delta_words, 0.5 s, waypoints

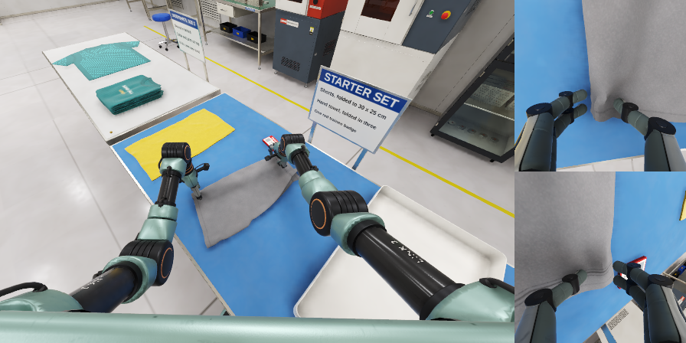R 89 669 616, -14 85 51, -47 -51 72, 37, tips 0 -28 146, 12 26 147, -12 26 147. L -248 680 431, 3 100 1, 50 0 -87, 37, tips 0 28 146, 12 -27 146, -12 -27 146. Base. Head 1 51. Camera 714, 0 78 62, 100 0 0

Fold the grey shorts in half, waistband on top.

R right 5 up 55 near 26 tipnear 7 tipright 1 open 8t500497500i500504500m500504500 L left 4 up 47 away 6 tipaway 3 tipright 5 open 6t500503500i500497500m500497500 B500500500
